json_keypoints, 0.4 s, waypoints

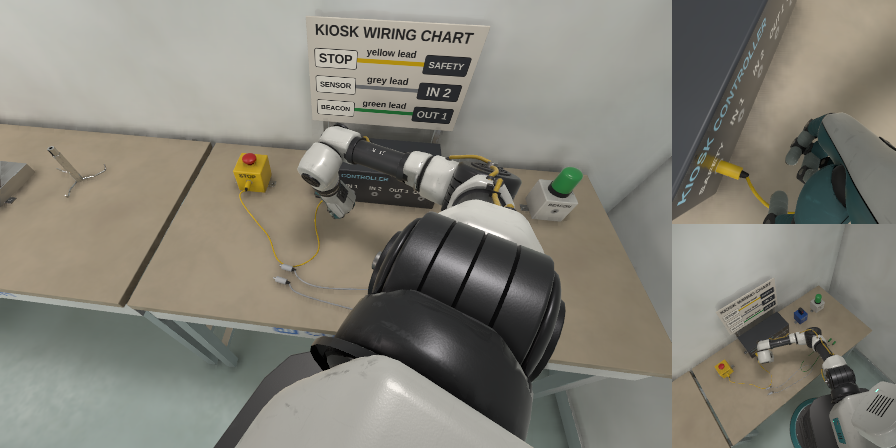R 358 -526 82, 57 -15 -81, -79 -36 -49, 16, tips 17 25 106, 17 69 108, 7 44 74, -10 40 66, -21 39 59. Base. Head -57 53. Camera 37 -66 727, 33 -50 -80, -83 -55 0
{"arm": {"points": [289.0, -507.4, 178.7, 372.1, -519.4, 91.0, 343.2, -532.4, 73.0], "thumb": [17.0, 24.8, 106.4], "index": [17.0, 68.9, 107.9], "middle": [6.6, 43.5, 74.0], "ring": [-9.7, 40.0, 66.0], "little": [-21.1, 38.7, 59.4]}, "base": [0.0, 0.0, 0.000], "head": [-0.988, 0.925]}

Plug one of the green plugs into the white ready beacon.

{"arm": {"points": [286.4, -507.8, 179.1, 369.9, -520.0, 91.8, 340.2, -533.3, 73.3], "thumb": [17.0, 24.5, 106.4], "index": [16.6, 69.4, 108.0], "middle": [6.6, 43.5, 74.1], "ring": [-9.8, 41.1, 65.6], "little": [-20.8, 38.7, 59.4]}, "base": [-52.5, -16.4, 0.000]}
